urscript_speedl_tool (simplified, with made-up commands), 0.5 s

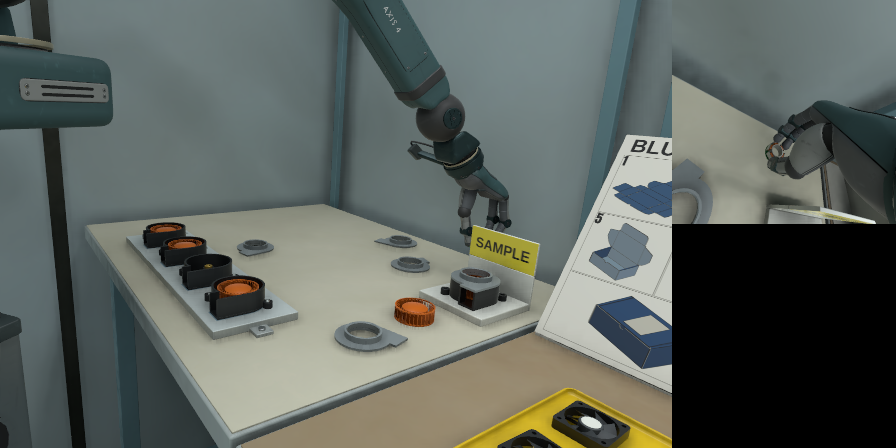R 268 219 824, 0 100 0, 94 0 33, 22, tips 14 27 124, 24 64 126, 6 64 125. Base. Camera 286, 1 24 97, 100 -5 0

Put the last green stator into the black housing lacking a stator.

speedl(in_tool([0.000, 0.000, -0.089, 0.00, 0.00, 0.00]), a=5)
rq_move(236)
set_thumb([0.002, 0.000, 0.001])
set_index([0.000, 0.000, 0.000])
set_middle([0.000, 0.000, 0.000])
set_base([0.000, 0.000, 0.000])
